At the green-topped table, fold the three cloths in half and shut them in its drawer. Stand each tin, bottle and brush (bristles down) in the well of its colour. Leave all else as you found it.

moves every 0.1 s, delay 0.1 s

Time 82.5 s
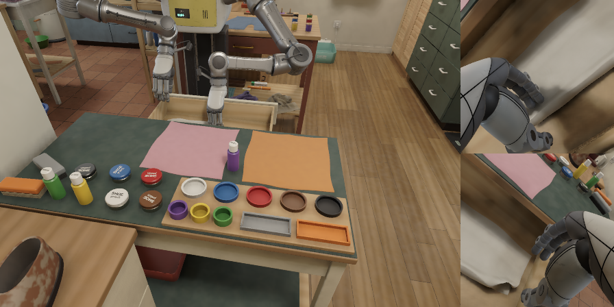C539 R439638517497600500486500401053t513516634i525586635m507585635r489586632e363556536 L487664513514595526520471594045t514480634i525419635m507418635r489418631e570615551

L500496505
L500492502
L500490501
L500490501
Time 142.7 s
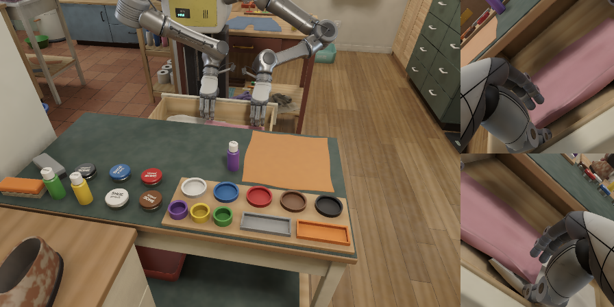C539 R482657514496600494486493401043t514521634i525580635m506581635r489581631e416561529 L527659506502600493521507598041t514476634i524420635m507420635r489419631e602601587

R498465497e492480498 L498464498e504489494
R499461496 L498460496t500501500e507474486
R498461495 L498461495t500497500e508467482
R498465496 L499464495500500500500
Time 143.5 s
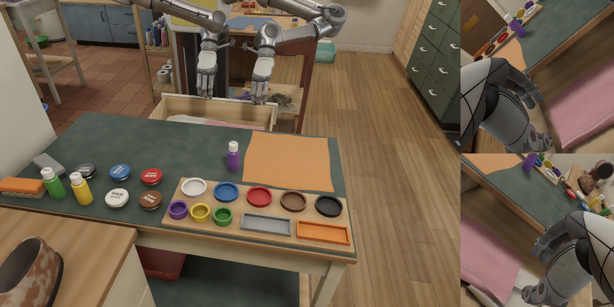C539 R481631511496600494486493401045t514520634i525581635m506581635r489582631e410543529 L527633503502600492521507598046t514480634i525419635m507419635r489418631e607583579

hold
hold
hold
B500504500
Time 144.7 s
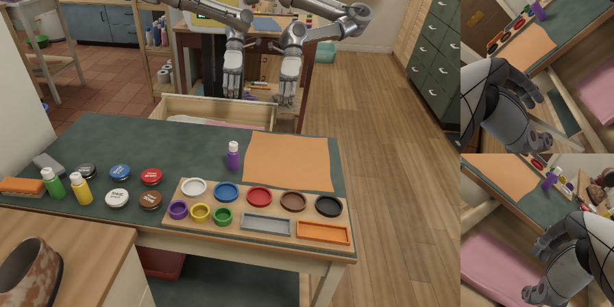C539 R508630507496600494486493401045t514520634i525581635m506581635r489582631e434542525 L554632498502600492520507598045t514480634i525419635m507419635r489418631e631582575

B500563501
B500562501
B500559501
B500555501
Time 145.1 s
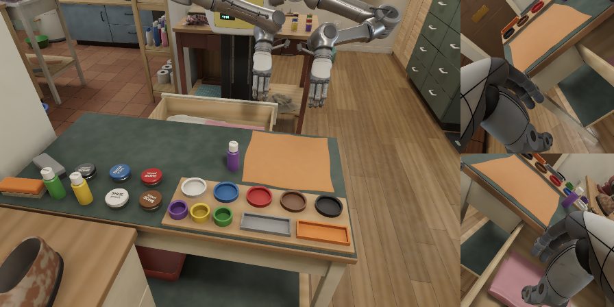C539 R535630503496600494486493401045t514520634i525581635m506581635r489582631e460542521 L581632494502600492520507598045t514480634i525419635m507419635r489418631e657583571

B500549501
B500542500
R498499501 B500534500
B500524500
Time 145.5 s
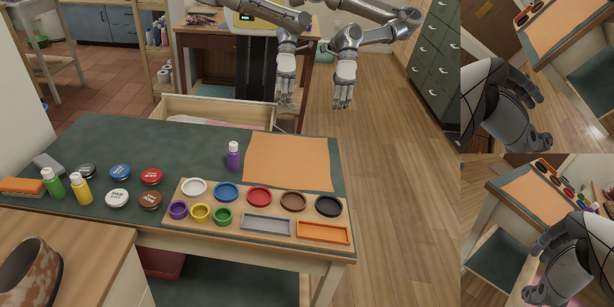C539 R554630500496600494487493401045t514520634i525581635m506581635r489582631e481542517 L600632492502600492520507598045t514480634i525419635m507419635r489418631e678583568

B500514500
hold
hold
hold
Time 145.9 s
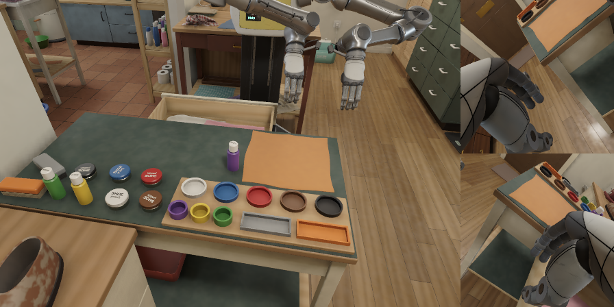C539 R559630499496600494487493401045t514520634i525581635m506581635r489582631e487542516 L605632491502600492520507598045t514480634i525419635m507419635r489418631e685583567

hold
hold
R497501496500500502500 L496496495500501498500
R492501489500499504500 L491492488499502497500
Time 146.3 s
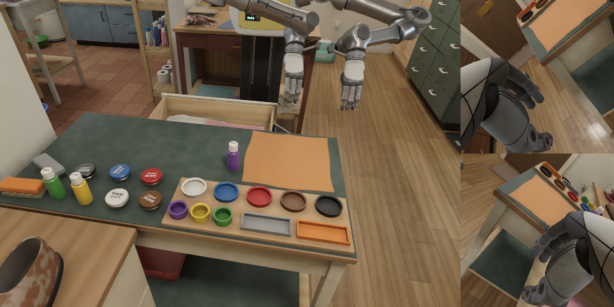C539 R559630499495600494487493401045t514520634i525581635m506581635r489582631e488542516 L605632491502600493520507598045t514480634i525419635m507419635r489418631e685583567

R487500480 L486492480499502497500
R484497473 L483494474500501499500
R480494468501500500500 L480494468
R478493464 L479494465
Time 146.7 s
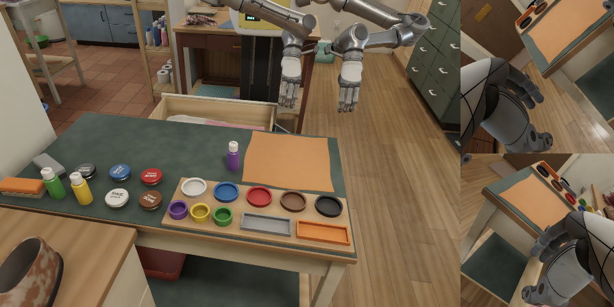C539 R554630489492600494488493401045t514520634i525581635m506581635r489582631e484541516 L599630481505600492523506597045t514480634i525419635m507419635r489418631e680586558

R477493462 L477493462500500500500
R477494461 L477493462
R477494461500500499500 L477493462500499500500
R477494461m500501500r500501500 L478494462m500499500
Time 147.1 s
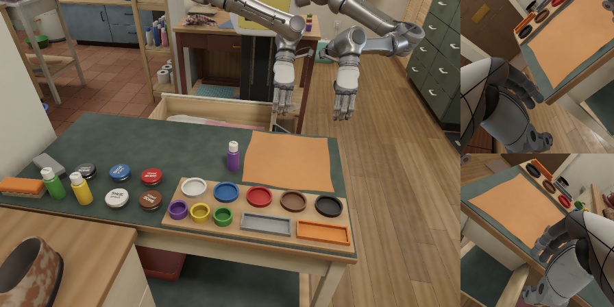C539 R544627472492600495488494401045t514520634i525581635m506581635r489582631e475540517 L590627464505600493522505597045t514480634i525419635m507419635r489418631e669591543

R478495461 L479495461e471500469
R480497461500499500500 L480496460499500500500
R481499460 L482498460
R482499459 L483499460500500500500
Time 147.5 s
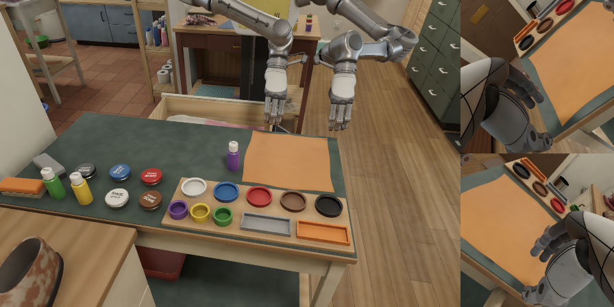C539 R536626455492600497489496401046t514520634i525581635m507582635r489582631e470542517 L582626447505600494522504597046t514480634i525419635m507418635r489418631e657591529

R482499459 L483500459
R483500460 L483500459
R483501460500500499500 L483500459
R483502461 L483502461499500500500
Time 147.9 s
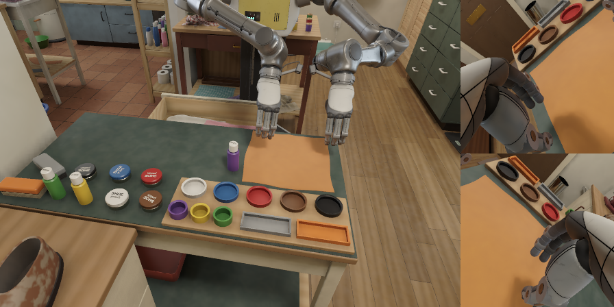C539 R529626437492600497489496401046t514520634i525581635m507582635r489583631e470547516 L574627429505600496522503598046t514480634i525419635m507418635r489418631e643591519

R485508467 L485507467
R489513475 L489512475
R495520487 L495519486
R499523497 L499524496
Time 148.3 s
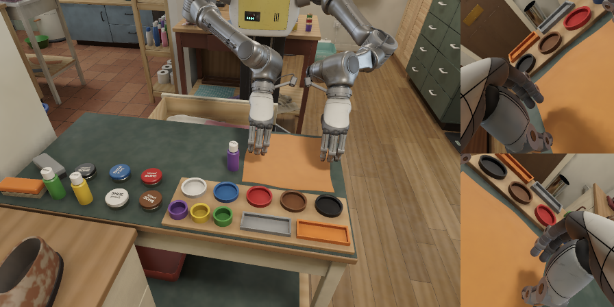C539 R523631423493600498489497401046t514520634i525581635m507582635r489583631e475555516 L569631416505600496522503597046t514480634i525418635m507418635r489418631e629590512

R500519502 L501520501
R500511502 L500512502e496504500
R499507502 L499506501
R499505503 L500504501
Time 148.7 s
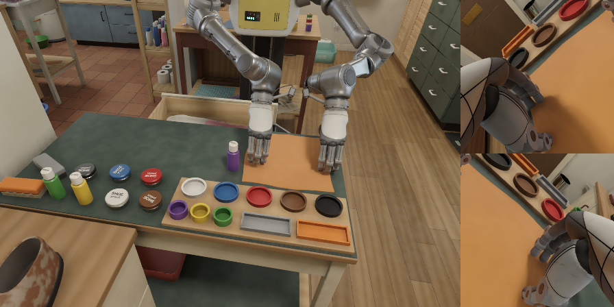C539 R523638423493600497489497401046t514520634i525581635m507582635r489583631e478560516 L569638415506600495522504597046t514480634i525419635m507418635r489418631e627593513

R500503502 L499504502
R500505501t500499500 L499505501
L499505501
Rt500499500 Lt500501501
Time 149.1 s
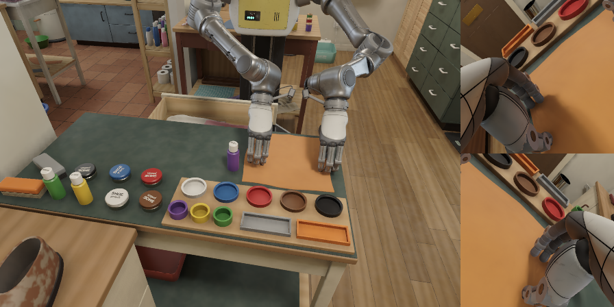C539 R523638423493600497489497401045t514520634i525581635m507582635r489583631e479561516 L569638415506600495522504597045t514480634i525418635m507418635r489418631e627593513

hold
Rt500499500
hold
Rt500498501 Lt500502500
Rt500500501i500498500m500498500r500499500 Lt500499500i500501500m500502500r500501500
R500504502t500502500m500499500r500496500 Lt500497500m500501500r500504500
Rt500508499i499495499m500497499r500493500 Lt500492499i500504500m500502500r500505500
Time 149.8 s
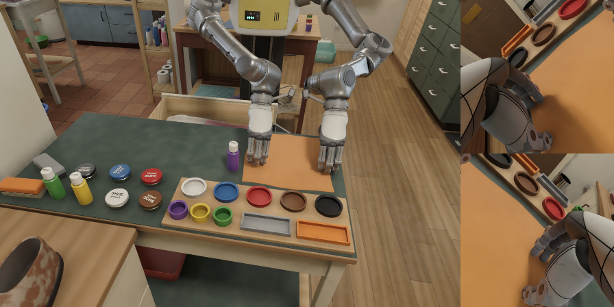C539 R523638423493600498489497401045t514520634i525581635m507582635r489582631e479561516 L569638415506600495522503597045t514480634i525419635m507418635r489418631e627593512

Rt501514498i499492499m500496499r500494500 Lt501487498i500506499m500503499r500504500
Rt501512498i499494499r500496500 Lt501486498i500506499r500503500
Rt501516497i500494499m500496499r500498500 Lt502481496i500508498m500505499r500502500
Rt501512498i500498500m500497500r500497500 Lt502479495i499507498m500505499r500502500
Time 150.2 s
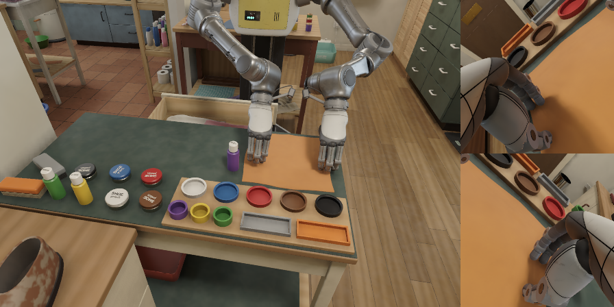C539 R523638424493600498489497401036t514523634i524573634m506578634r489575631e479561516 L569638416506600496522503597038t514477634i524425634m507421634r489423631e627593512

Rt501514498i500496500m500497500 Lt501481495i499507499m500505499r500503500
Rt500508499i500498500r500497500 Lt500490498i500503500m500503500r500504500
R499503501500501500500t501511498i500497499m500497500r500497500 L500502501501500499500t499498501i500502501m500502501r500504500
Rt501514497i500496499m500496500r500497500 L501502502t498501501i500502500m500502500r500504500
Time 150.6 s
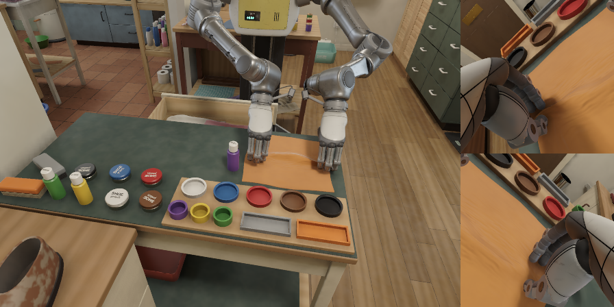C539 R523639424493600498489497401027t515528633i524569634m506574634r489572631e479561516 L569639415505600495522504597011t518457629i524432633m506427634r489427631e627594512

R500503501501500500500t501514497 L501502503502500499500t498502501i500502500m500503500r500503500
R500503502t500510498i500498500r500498500 L501503504503500500500t498502501i500502500r500503500
R500502503502500500500t500509498i500496500m500497500r500497500 L501503504503500499500t498502501
R501502505503500500500t499506499m500497500 L501503505503500499500t499499500i500504500m500501500r500502500
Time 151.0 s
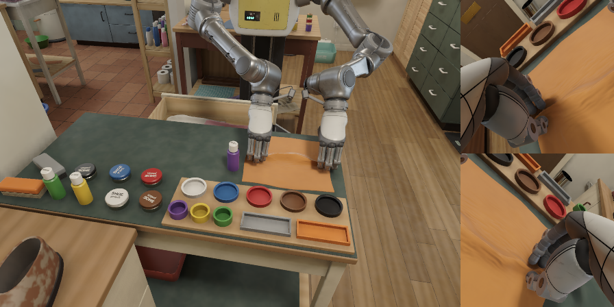C539 R523639423493600500488499401012t517540631i524566633m506570634r489569631e479562516 L569639416506600497522502597012t517459631i524431634m506430634r489431631e627593512

R501502505t499505499i500495500r500497500 L501503505503500499500t499495499i500506499m500502500
R501503506502500499500t499501500m500497499r500497500 L501504505t499496499
Rt498497501i500496499m500498500r500497500 L500504504502500499500t499498500r500501500
Rt498495502i500497499m500499500 Lt498512503i500502500m500499501r500497500
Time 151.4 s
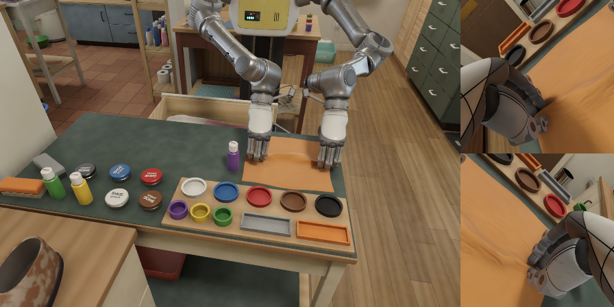C539 R523638424493600502488501401006t518545630i524567635m506567634r489565631e479561516 L569638416506600499522500598010t518456631i524429635m506432634r489433631e627592512

Rt498494503i500497500r500498500
Rt498494502i500498500m500501501 Li501502501
Rt499496501 Li501503501
Rt499493501i500502500m500503501r500507500 Li501504500
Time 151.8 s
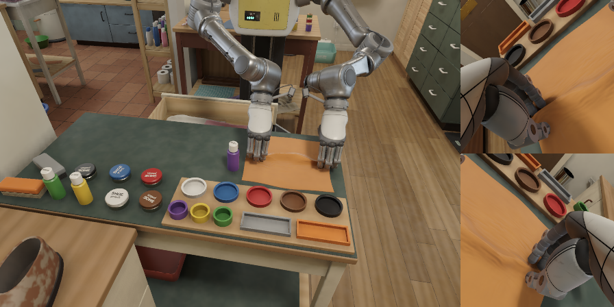C539 R523638424494600502488501401013t517538633i525568635m506567634r489563631e479561516 L569638417506600499522499598021t516467634i525428635m506431635r489430631e627592512

Rt499496501i501500500m500501500r500505500 Lt500499500i500502499m500501500r500501500
R501504504r500504500 L500506503t500498500i500505499m500501500r500504500
R501504505t500501500i501501500m500498500r500499500 L500505504t500493498i499507498r500506500
R502504506t500503499i500499500m500499500r500496500 L500505505t500499501i500501500m500502501r500501500
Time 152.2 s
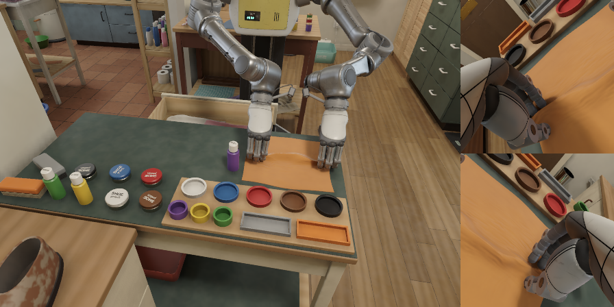C539 R523638424494600502488501401020t516533634i525569635m506568635r489568631e479561516 L569638417506600499522499598021t516467634i525428636m506432635r489431631e627592512

R502504506t501509498i499496499m500498499 L500505506t500498501m500504501r500502500
R502504506501499501500t500502500i500501500m500497500r500498500 L501505506501500499500m500504500
R502504505500499501500t500501501m500495500r500498500 L500505505500500499500t500497499i500506499m500502499r500503500
R501504505t500500501i501500500r500498500 L500506504500500500500t501487496i499513497m500505498r500503500
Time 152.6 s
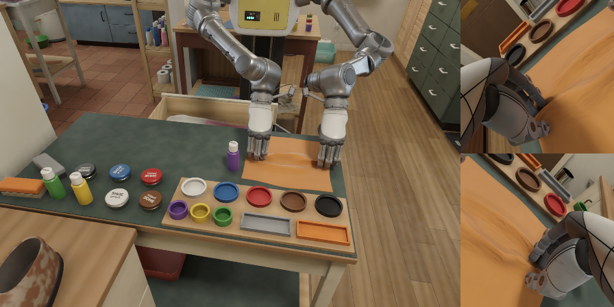C539 R523638425493600501488501401015t517539633i524572635m506568635r489564631e478561516 L569638418507600499522500598018t516464635i525425636m506435636r489435631e628592512

R501504505500500500500t500502501i501501501m500499500r500496500 L500505503500500500500t500497500i500503499m500504500
R501504505499500500500t501504500i500501500r500495500 L500505504500500500500t500500501m500504500r500505500
Rt501504500i500501500r500495500 Lt499502502m500504501
Rt501505500r500495500 L500504503500501500500t500498501i500501500m500505500r500505500
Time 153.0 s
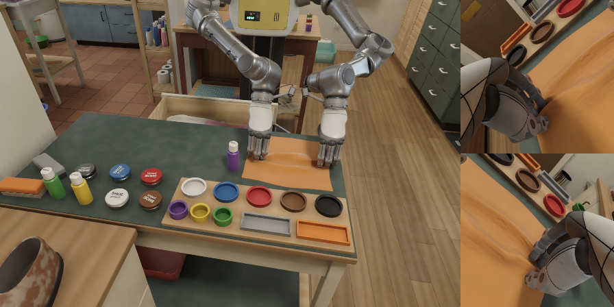C539 R523638426493600500488499401015t517539634i525572635m507568636r489561631e477560516 L569638418506600497521502598009t517458633i525427636m506439635r489438631e629594513

R501504502500500499500r500495500 Lt500497501i500501500m500505500r500505500
Rt501505500r500495500 L500505502t501496500m500500499r500505500
Rt501506499r500496500 Lt501494500m500500499r500505500
Rt501506499 Lt501493499
